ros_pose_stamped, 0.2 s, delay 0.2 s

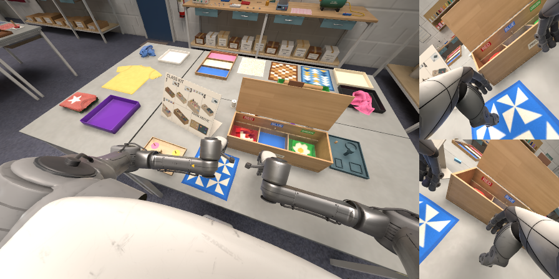R 481 -109 102, -1 0 -100, 100 -3 -1, 58, tips 13 14 134, 25 88 135, 6 87 136, -11 89 131. L 486 90 103, 0 0 -100, -100 3 0, 57, tips 13 -14 134, 25 -88 135, 7 -88 135, -11 -89 132. Base. Head 20 54. Camera 127 16 741, 54 20 -82, 34 -94 -1
right_pose: {position: {x: 0.4814, y: -0.1093, z: 0.1019}, orientation: {x: -0.717, y: -0.698, z: 0.001, w: 0.003}}
right_gripper: {position: 0.0575}
right_thumb: {thumb_x: 0.0126, thumb_y: 0.0139, thumb_z: 0.1341}
right_index: {index_x: 0.0247, index_y: 0.0879, index_z: 0.1355}
right_middle: {middle_x: 0.0062, middle_y: 0.0874, middle_z: 0.1356}
right_ring: {ring_x: -0.0111, ring_y: 0.0887, ring_z: 0.1313}
left_pose: {position: {x: 0.4864, y: 0.0897, z: 0.1033}, orientation: {x: -0.697, y: 0.718, z: 0.003, w: 0.000}}
left_gripper: {position: 0.0571}
left_thumb: {thumb_x: 0.0126, thumb_y: -0.0144, thumb_z: 0.1341}
left_index: {index_x: 0.0249, index_y: -0.0877, index_z: 0.1349}
left_middle: {middle_x: 0.0067, middle_y: -0.0876, middle_z: 0.1351}
left_ring: {ring_x: -0.0114, ring_y: -0.0885, ring_z: 0.1317}
base: {forward: 0.0000, left: 0.0000, turn_left: 0.000}
head: {pan: 0.350, tilt: 0.951}

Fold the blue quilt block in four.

right_pose: {position: {x: 0.4795, y: -0.1041, z: 0.1036}, orientation: {x: -0.717, y: -0.698, z: 0.002, w: 0.001}}
right_thumb: {thumb_x: 0.0123, thumb_y: 0.0141, thumb_z: 0.1340}
right_index: {index_x: 0.0247, index_y: 0.0877, index_z: 0.1355}
right_middle: {middle_x: 0.0062, middle_y: 0.0869, middle_z: 0.1356}
right_ring: {ring_x: -0.0111, ring_y: 0.0885, ring_z: 0.1313}
left_pose: {position: {x: 0.4846, y: 0.0949, z: 0.1039}, orientation: {x: -0.697, y: 0.718, z: 0.000, w: 0.000}}
left_gripper: {position: 0.0574}
left_thumb: {thumb_x: 0.0124, thumb_y: -0.0147, thumb_z: 0.1341}
left_index: {index_x: 0.0249, index_y: -0.0878, index_z: 0.1349}
left_middle: {middle_x: 0.0067, middle_y: -0.0875, middle_z: 0.1351}
left_ring: {ring_x: -0.0114, ring_y: -0.0887, ring_z: 0.1318}
base: {forward: -0.0410, left: 0.0888, turn_left: 0.000}
